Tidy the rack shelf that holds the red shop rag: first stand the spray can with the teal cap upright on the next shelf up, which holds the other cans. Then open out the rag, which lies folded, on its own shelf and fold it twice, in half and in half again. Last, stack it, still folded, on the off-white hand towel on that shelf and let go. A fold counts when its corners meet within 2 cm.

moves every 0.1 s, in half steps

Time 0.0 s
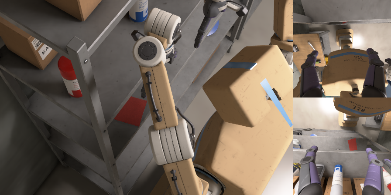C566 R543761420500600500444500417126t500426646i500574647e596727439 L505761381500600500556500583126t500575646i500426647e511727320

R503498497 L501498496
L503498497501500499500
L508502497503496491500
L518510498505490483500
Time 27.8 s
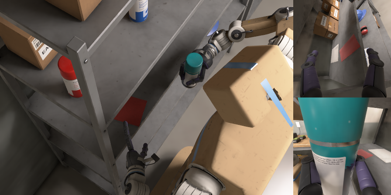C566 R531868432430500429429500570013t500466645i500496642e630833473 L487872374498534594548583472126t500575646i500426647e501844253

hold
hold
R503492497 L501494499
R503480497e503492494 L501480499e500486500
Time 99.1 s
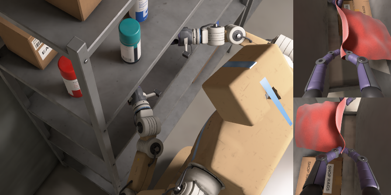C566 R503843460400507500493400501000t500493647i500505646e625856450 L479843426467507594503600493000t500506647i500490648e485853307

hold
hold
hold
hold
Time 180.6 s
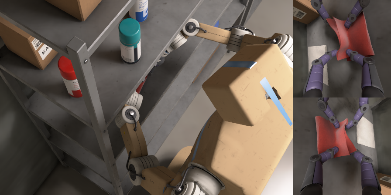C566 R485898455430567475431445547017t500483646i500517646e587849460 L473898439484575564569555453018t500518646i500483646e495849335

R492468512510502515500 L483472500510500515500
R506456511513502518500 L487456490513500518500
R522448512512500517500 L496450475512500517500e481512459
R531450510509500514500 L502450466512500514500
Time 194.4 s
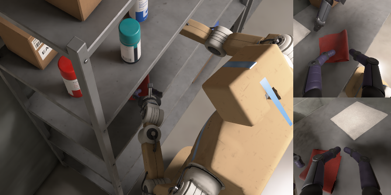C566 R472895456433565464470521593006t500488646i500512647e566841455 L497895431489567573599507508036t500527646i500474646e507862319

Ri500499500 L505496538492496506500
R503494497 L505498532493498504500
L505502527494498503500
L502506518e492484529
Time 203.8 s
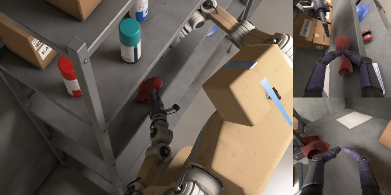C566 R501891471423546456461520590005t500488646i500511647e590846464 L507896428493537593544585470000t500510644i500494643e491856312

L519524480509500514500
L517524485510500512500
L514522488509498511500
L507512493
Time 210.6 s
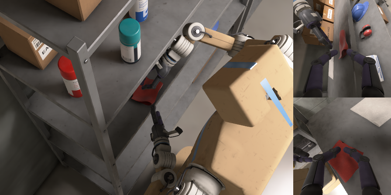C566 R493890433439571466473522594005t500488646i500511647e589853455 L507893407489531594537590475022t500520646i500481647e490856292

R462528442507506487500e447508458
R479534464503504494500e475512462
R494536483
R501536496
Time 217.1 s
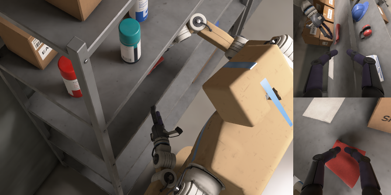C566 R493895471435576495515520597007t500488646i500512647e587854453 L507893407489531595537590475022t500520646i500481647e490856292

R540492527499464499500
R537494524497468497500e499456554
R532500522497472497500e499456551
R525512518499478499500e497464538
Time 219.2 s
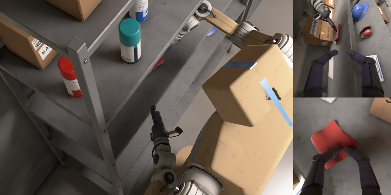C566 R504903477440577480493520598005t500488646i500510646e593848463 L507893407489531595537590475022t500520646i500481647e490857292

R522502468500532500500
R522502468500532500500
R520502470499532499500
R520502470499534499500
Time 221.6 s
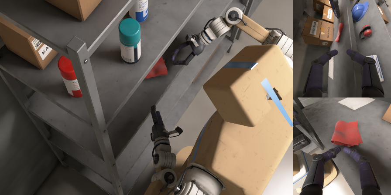C566 R527897466426558465466513593006t500488646i500511647e621851459 L507893407489531594537590475022t500520646i500481647e490857292

R503528494503472511500e473474538
R500518497503482508500
R501504499
hold
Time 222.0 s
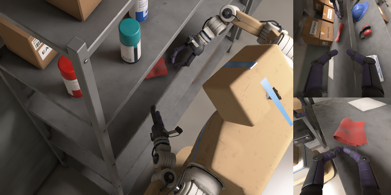C566 R528901466428554456453509588006t500488646i500511647e617848464 L507893407489531594537590475022t500520646i500481647e490856292

hold
hold
hold
R499498499
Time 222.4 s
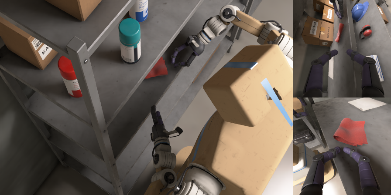C566 R528901466428554456453509588006t500488646i500511647e617848464 L507893407489531594537590475022t500520646i500481647e490856292

hold
hold
hold
R498464496
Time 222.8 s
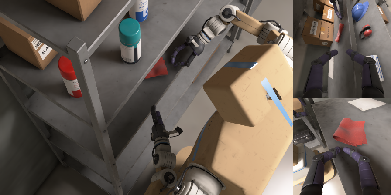C566 R528901466428554456453509588006t500488646i500511647e617848464 L507893407489531594537590475022t500520646i500481647e490856292

R491436495501502499500e517482514
R470446488505508491500e505490510
R447472477508516486500e479508496
R430484472512522484500
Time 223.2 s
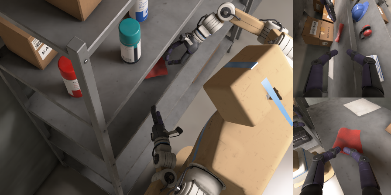C566 R521892464429560462459508591006t500488646i500511647e617847465 L507893407489531594537590475022t500520646i500481647e490856292

R424492472514522483500
R421494472514524483500
R421496472514524483500
R427502472512520484500
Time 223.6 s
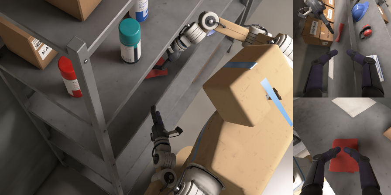C566 R502892458434573482478503597006t500488646i500511647e603850462 L507893407489531594537590475022t500520646i500481647e490856292

R434510476510516487500
R453522483507510493500
R476528488
R493526490
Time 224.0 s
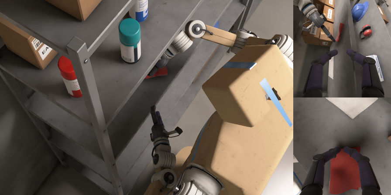C566 R493898455437577489483500599006t500488646i500511647e592852458 L506893407489531595537590475022t500520646i500481647e490856292

R501522493
R503520494
R503518494
hold
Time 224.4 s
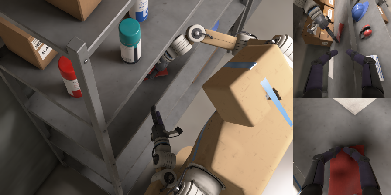C566 R493902455437577489483500599006t500488646i500511647e593853456 L507893407489531594537590475022t500520646i500481647e490856292

R503500497
hold
hold
hold
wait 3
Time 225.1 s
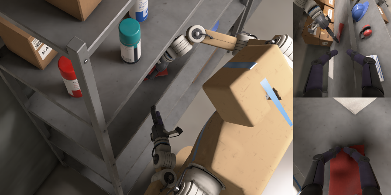C566 R493902455436576489483500599006t500488646i500511647e593853456 L507893407489531595537590475022t500520646i500481647e490856292

R503498500
R503500500
R503502497
R501504496
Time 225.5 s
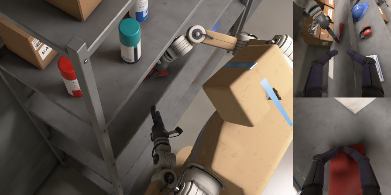C566 R494903455436576489483500599006t500488646i500511647e593854456 L507893407489531595537590475022t500520646i500481647e490856292

R501504499
R501502499
R501502499
hold
hold
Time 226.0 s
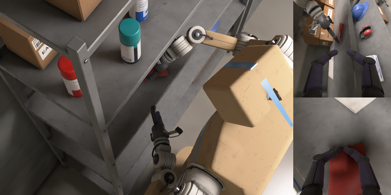C566 R493903455436576489483500599005t500489646i500511647e593854456 L507893407489531595537590475022t500520646i500481647e490856292

R507484496499500499500
R514470491494500497500
R525470485487500496500
R535480481480500495500
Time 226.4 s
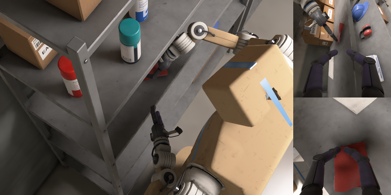C566 R497899452438577484484507598006t500488646i500511647e594853457 L506893407489531595537590475022t500520646i500481647e490856292

R533490479480500495500
R526498481484500496500
R515508487490500499500
R505514491
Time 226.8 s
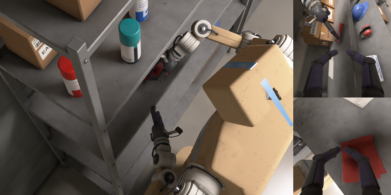C566 R502900449439576477484517597006t500488646i500511647e597854457 L507893407489531595537590475022t500520646i500481647e490856292

R501516493
R503516491
hold
hold
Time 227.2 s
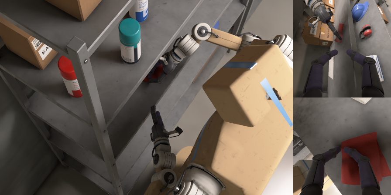C566 R502903448439576476484518597006t500488646i500511647e598855455 L507893407489531595537590475022t500520646i500481647e490856292

R501498499
hold
hold
R501500499
hold
hold
R503500497i500501500
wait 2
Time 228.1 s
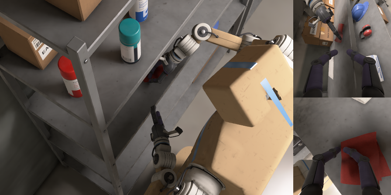C566 R502903448439576476484517597005t500488646i500510646e598855455 L507893407489531595537590475022t500520646i500481647e490856292

hold
R501496499i500502501
R507484498
R514476500
R524478501500498500500
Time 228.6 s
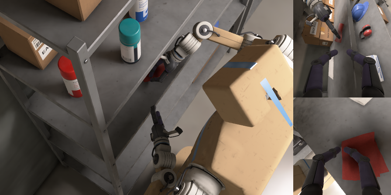C566 R504900449439576476484517597006t500488646i500512647e599854456 L507893407489531595537590475022t500520646i500481647e490856292

R528486499i500499500
R520500499
R510510495
R503514494
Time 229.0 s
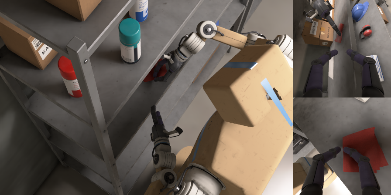C566 R507900449439576476483517597006t500488646i500511647e602854457 L507893407489531595537590475022t500520646i500481647e490856292

R503514494
R501508496501500501500
hold
hold
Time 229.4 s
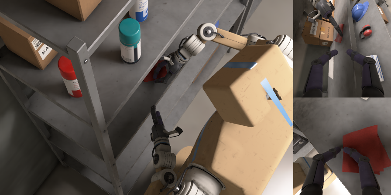C566 R507903448439576476483517597005t500488646i500511647e603855456 L507893407489531595537590475022t500520646i500481647e490856292

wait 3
R501498499
R501500499
R501502499
Ri500501500
R501500496
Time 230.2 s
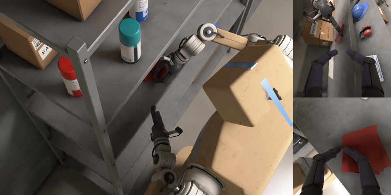C566 R507903448439576476483517597005t500488646i500510646e603855455 L507893407489531595537590475022t500520646i500481647e490856292

hold
hold
R501472499 L494492480501494487500t500497500i500502500
R500446503500498500500t500494500i500508500 L485488464501488473500t500495500i500505500
R490452513504488501500t500488500i500513500 L483486457501486467500t500495500
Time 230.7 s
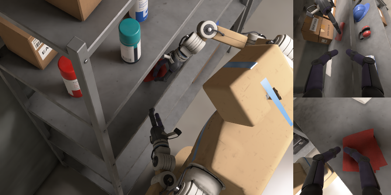C566 R507898449439576476483517597008t500487646i500512646e602854457 L505892403488532594546585477018t500517646i500482647e489855288

R482472525510476501500i500511500e461464541 L482486458499486466500t500495500i500505500
R477486533513468501500e457454548 L483488459499486466500t500495500i500505500
R477490539513466501500e453452541 L483488462501486467500t500497499i500504499
R478492537511468503500e453452535 L485494469501486467500t500490496i500514494
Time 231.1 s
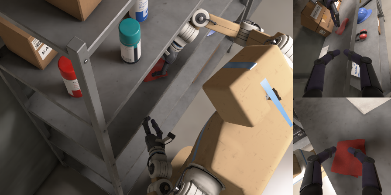C566 R503895454443577471465509593029t500477646i500523647e593845466 L501890395487535593566573481008t500512646i500488647e487852280

R478494535513468504500e451450531 L485498475499486466500t500497499i500505498
R484500529511476503500e459460519 L485502481501486467500t500493497i500511496
R489506520507484501500 L487504482501486467500t500504502i500495503
R496516507504492501500 L487506482499488469500t500500501i500500501
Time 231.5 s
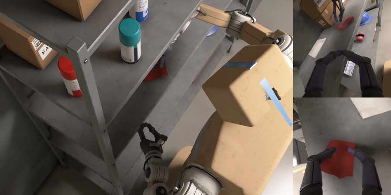C566 R499895461448578466447502585030t500477646i500523647e585837470 L498891390487539591584554489000t500507644i500494644e486849275

R500524500 L485504483499486466500t500503502i500496502
R503526497 L485504483499486466500
R501524499 L488504483499486466500
R501514499 L487504485501488467500
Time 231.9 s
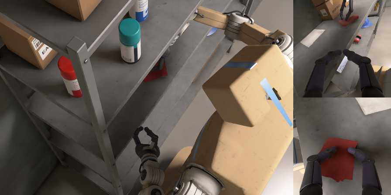C566 R498901462449579465445500583030t500477646i500523647e584838469 L494892386488543589596527500003t500510646i500490646e485846272

L485506483501488467500
R503498497 L484506482499486466500
L487504485498488470500e486484495
L493500490500492483500e487488499
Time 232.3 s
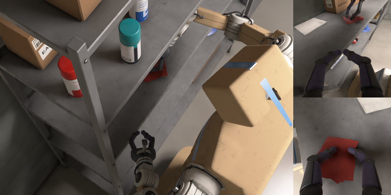C566 R498902462449579466445500583030t500477646i500523647e584839469 L491894383491546588600503509004t500511646i500490647e482843270

hold
hold
L503498500500500500500
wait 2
R501500499
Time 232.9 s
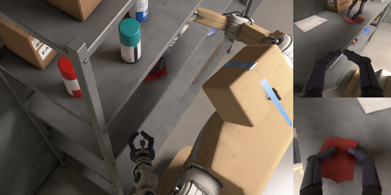C566 R498902462449579466445500583030t500477646i500523647e584839469 L490894383491546588599500510004t500511646i500490647e482843270

R501502499
R503502497
R504502498
R503502500
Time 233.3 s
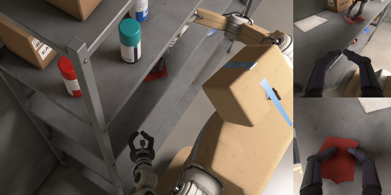C566 R498903462449579466445500583030t500477646i500523647e584839469 L490894383491546588599500510004t500511646i500490647e482843270

R503502500
R503502497
hold
hold
R503500497499502499500i500500501
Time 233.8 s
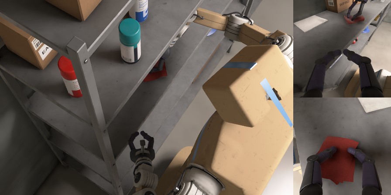C566 R498903462448578466445500583030t500476646i500523646e584839469 L490894383491546588599500510004t500511646i500490647e482843270

R503502491500516497500
R502502486501530499500
R504502482500536500500
R505502480500538500500
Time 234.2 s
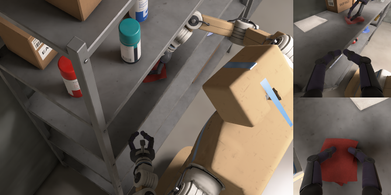C566 R498903460442579478464500593030t500477646i500524647e590844466 L490894383491546588599500510004t500511646i500490647e482843270

R505502480500538500500
R504502479499538499500
R504502479499536499500
R505502477500536500500
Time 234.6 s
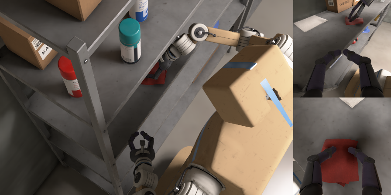C566 R498903456439579494490500600030t500476646i500524647e596851460 L490894383491546588599500510004t500511646i500490647e482843270

R506502479500538500500
R506502479500538500500
R506502476500538500500
R506502476500538500500i500498500
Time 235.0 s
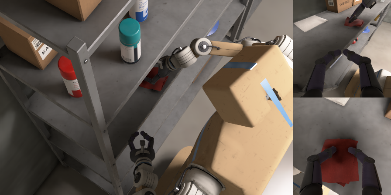C566 R499903453439579511518500598030t500476646i500524647e599857453 L490894383491546588599500510004t500511646i500490647e482843270

R508502477500538500500
R508502477500538500500
R508502477500538500500
R508502480500536500500
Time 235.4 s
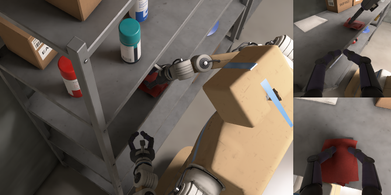C566 R499903448444579527544500590029t500476646i500523647e598858449 L490894383491546588599500510004t500511646i500490647e482843270

R507502487500524500500
R506502494
hold
hold
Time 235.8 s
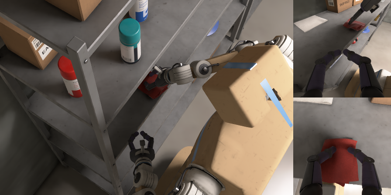C566 R500903447446578531550500587029t500476646i500522647e596857451 L490894383491546588599500510004t500511646i500490647e482843270

R503502497499508499500
R503502494499522499500i500501500
R504502490500532500500
R504502490500536500500
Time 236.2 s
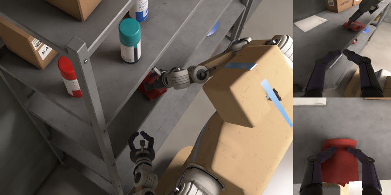C566 R500903447451579538561500579029t500476646i500522646e590855453 L490894383491546588599500510004t500511646i500490647e482843270

R505502489499536499500i500501500
R507500487499536499500
R508500488501536499500
R508500488501538499500
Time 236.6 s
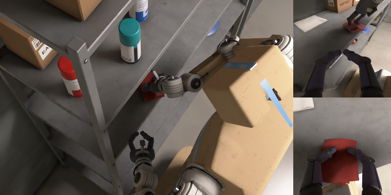C566 R501903445463579550580499560029t500476646i500522646e579851451 L490894383491546588599500510004t500511646i500490647e482843270

R507500487499536499500
R507500487499536499500i500501501
R508500491500528500500
R507500496500516500500
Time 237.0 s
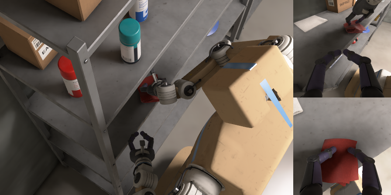C566 R502903442477579557592499538029t500476646i500522646e571850446 L490894383491546588599500510004t500510646i500490647e482843270

Ri500502501
hold
R506502500500500500500
hold
hold
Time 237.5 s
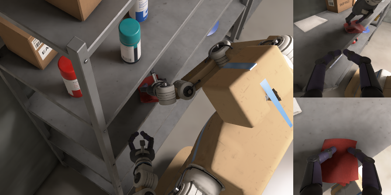C566 R502903442478579558593499538029t500476646i500522646e570850445 L490894383491546588599500510004t500511646i500490647e482843270

R506476503500494500500t500491500i500511500
R507454504501484501500t500490500i500512500e501482531
R509458505503474500500t500493500i500508500e507482539
R511474505504468501500t500499500i500501500
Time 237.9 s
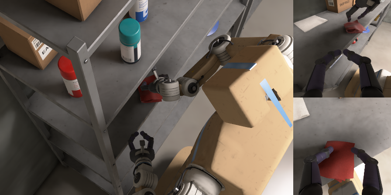C566 R503897443471578555588499548048t500468646i500532647e571847451 L490894383491546588599500510004t500511646i500490647e482843270

R513484507504464501500
R513488507506464500500i500498500
R513488507506464500500
R512488508504462501500
